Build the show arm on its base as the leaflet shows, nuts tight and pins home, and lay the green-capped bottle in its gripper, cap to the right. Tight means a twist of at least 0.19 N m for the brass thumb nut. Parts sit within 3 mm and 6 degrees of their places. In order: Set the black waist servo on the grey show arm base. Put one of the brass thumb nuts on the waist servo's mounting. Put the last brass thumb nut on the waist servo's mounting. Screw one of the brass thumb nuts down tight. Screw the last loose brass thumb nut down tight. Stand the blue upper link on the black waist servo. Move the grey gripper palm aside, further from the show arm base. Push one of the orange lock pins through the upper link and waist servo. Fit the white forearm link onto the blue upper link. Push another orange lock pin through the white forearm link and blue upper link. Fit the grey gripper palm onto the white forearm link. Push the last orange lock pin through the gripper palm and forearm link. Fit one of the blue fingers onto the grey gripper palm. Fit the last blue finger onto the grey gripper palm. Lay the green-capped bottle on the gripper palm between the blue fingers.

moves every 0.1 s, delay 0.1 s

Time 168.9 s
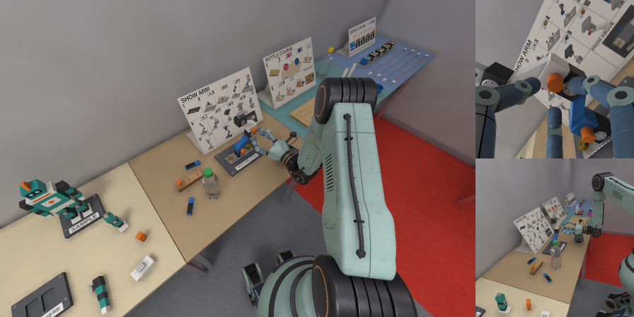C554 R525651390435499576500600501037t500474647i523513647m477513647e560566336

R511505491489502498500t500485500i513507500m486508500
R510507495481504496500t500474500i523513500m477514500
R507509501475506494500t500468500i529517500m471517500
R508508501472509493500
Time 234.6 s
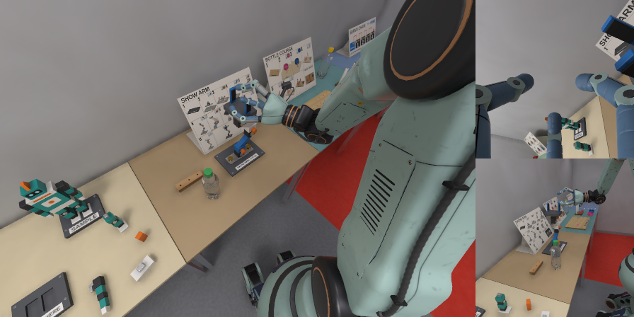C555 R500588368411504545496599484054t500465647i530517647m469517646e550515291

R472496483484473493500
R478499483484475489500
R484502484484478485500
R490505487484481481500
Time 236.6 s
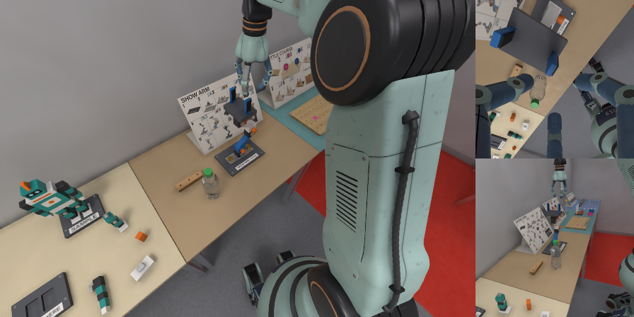C554 R511586382499600499565500424054t500465647i530517647m469517646e537521299

hold
R500502499
hold
hold
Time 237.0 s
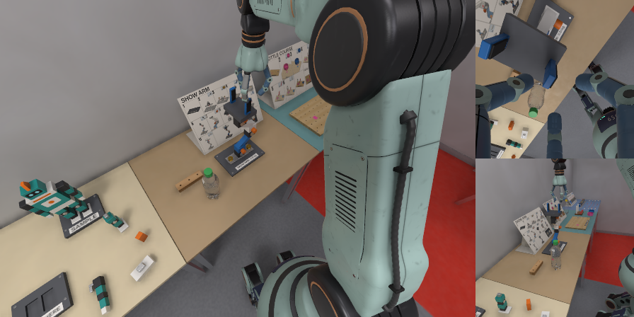C554 R511592382500600500564500423054t500465647i530517647m469517646e537521299

Ri495497502m505497502
hold
Ri495497502m505497502
Ri495497501m505497501
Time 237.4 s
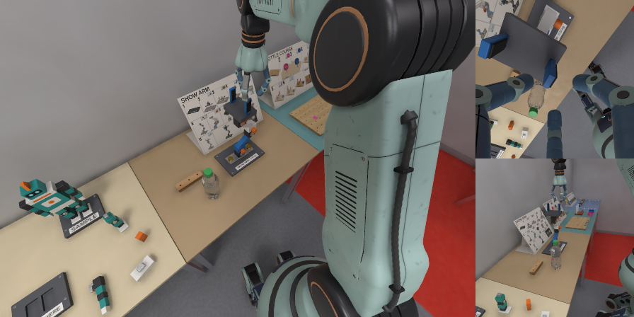C554 R511592382500600500564500423049t500465647i527516648m472516648e537521299

Ri494497501m505497501
Ri493496500m506497501
Ri492496499m507496500
Ri492495498m508496499
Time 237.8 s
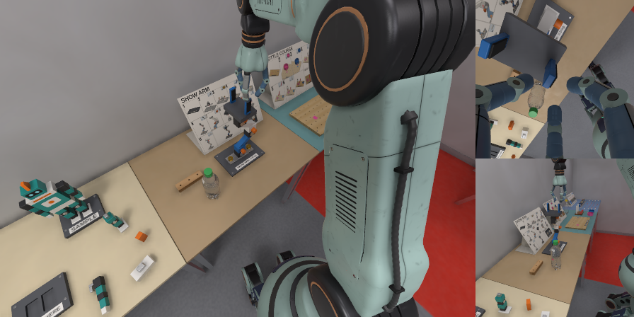C554 R511592382500600500564500423038t500465647i520511649m479512650e537521299

Ri492495498m509495498
Ri492495498m509495498
Ri492495497m509495497
Rm507496497
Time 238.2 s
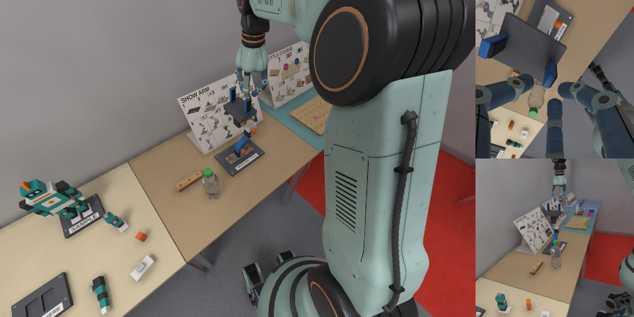C554 R511592382500600500564500423023t500465647i510506647m489506648e537521299

R500502500
R502509496
R503516493
R502518494
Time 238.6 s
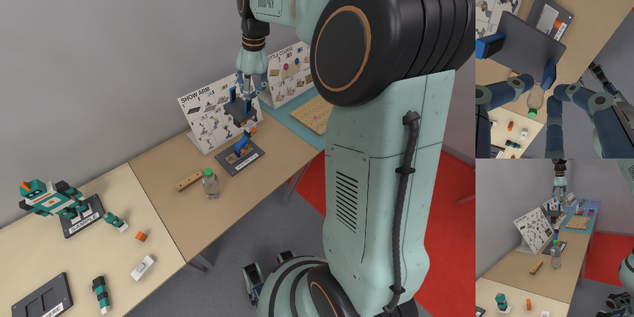C554 R511593381500600500564500423017t500465647i507503646m493504646e537520299

R501517498
R500515500
R500511501
R498506501
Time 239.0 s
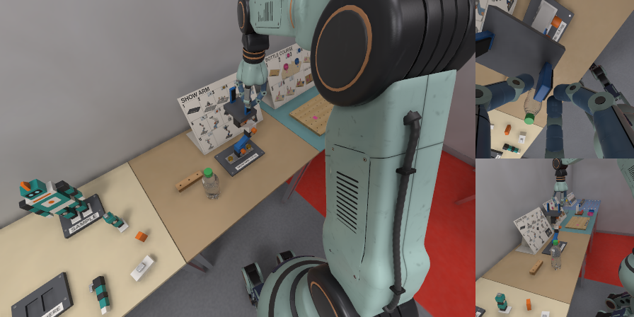C555 R512601380500600500564500423017t500465647i507503646m493504646e537520298

R497502503
hold
hold
hold
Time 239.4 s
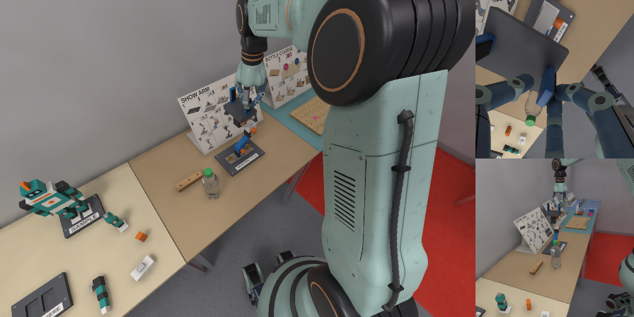C554 R511602381500600500564500423017t500465647i507503646m493504646e536521300

Rt500511500
Rt500511503
Rt500511502
Rt500514500
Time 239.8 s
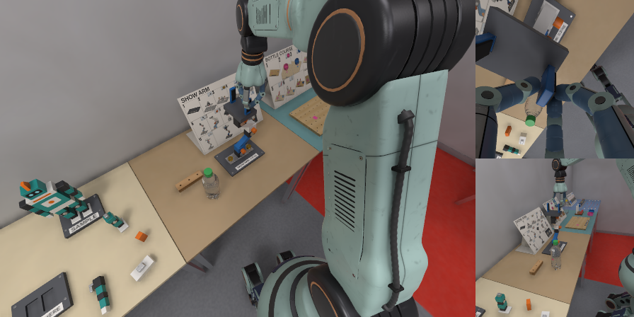C554 R511602381500600500564500423012t500473648i507503646m493504646e536521300

Rt500518497
Rt500519495i498499499
Rt500522492i496496499m503495498
Ri495491497m505490497
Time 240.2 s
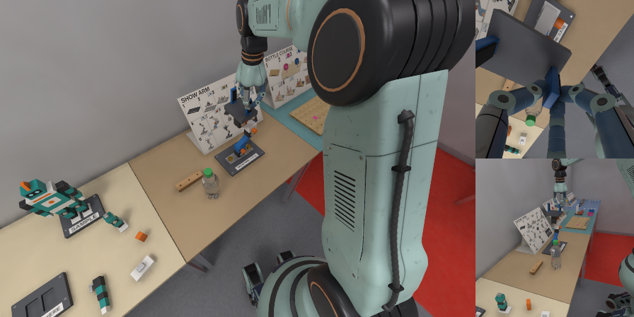C554 R511602381500600500564500423009t500484650i507508647m493508647e536521300

Ri493485495m506485494
Ri493480492m508480492
Ri491480490m509480489
hold
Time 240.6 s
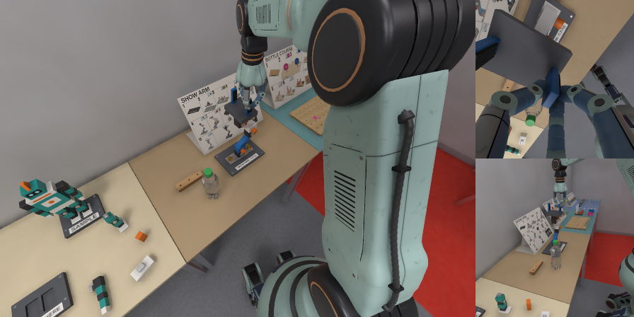C554 R511602381500600500564500423007t500484650i506507647m493507647e536521300

hold
hold
hold
hold
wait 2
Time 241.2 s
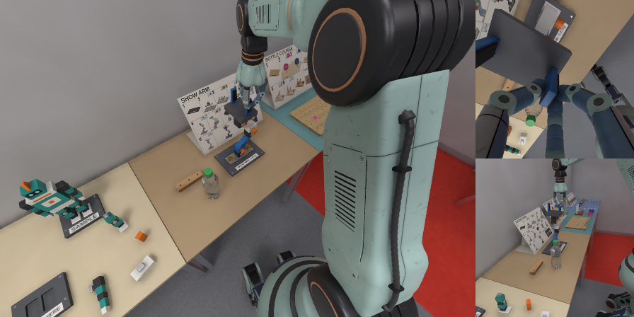C554 R511602381500600501564501423007t500481651i506504647m493504646e536521299

hold
R500491500
R500480501
R500472500
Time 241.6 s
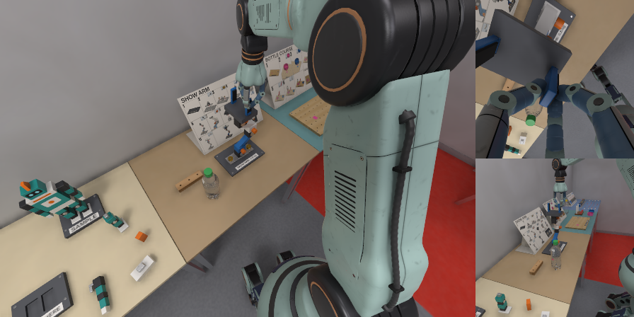C555 R511601381500600501564501423007t500481651i506504647m493504646e536521299

R500469500500500500500
R500470500
R500476500
R500486500
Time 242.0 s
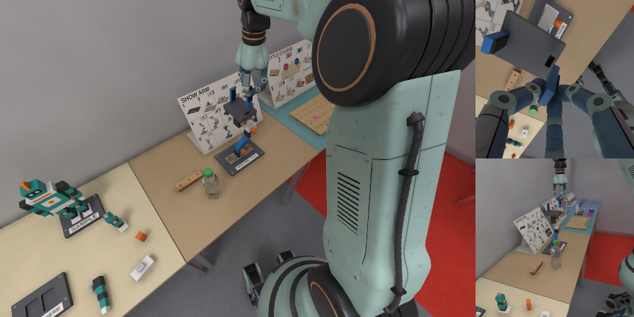C554 R511588381500600501564501423007t500481651i506504646m493504646e537520298

hold
R500500500
hold
hold
B500498502
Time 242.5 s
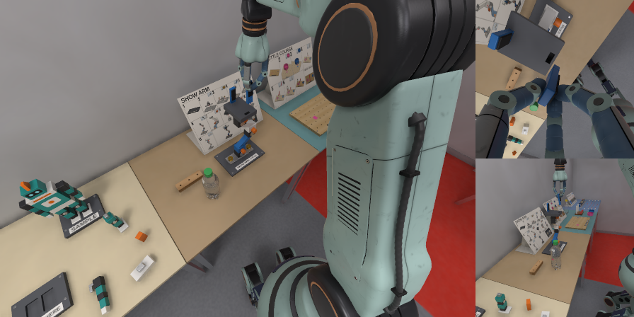C554 R511585381500600501564501423007t500481651i506504646m493504646e537520298

B499496504
B499492507
B499489510
B498486514
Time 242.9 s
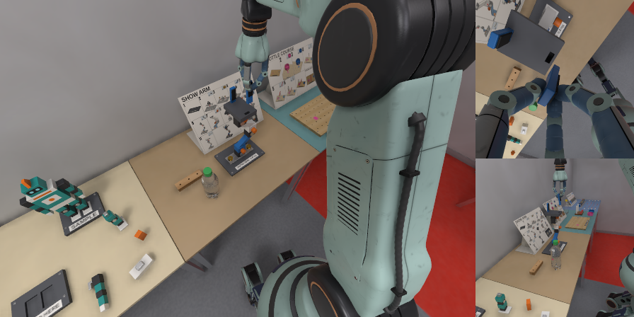C554 R511585381500600501564500423007t500481651i506504646m493504646e537520298

B497483517
B497480520
B497477521
B497474524
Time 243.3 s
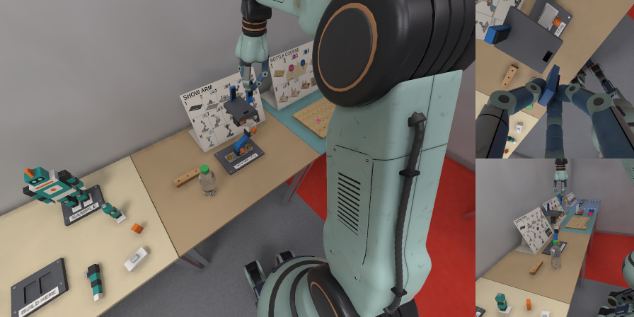C554 R511585381500600501564501423007t500481651i506504646m493504646e536520298

B497472527
B497470529
B497468531
B496467532
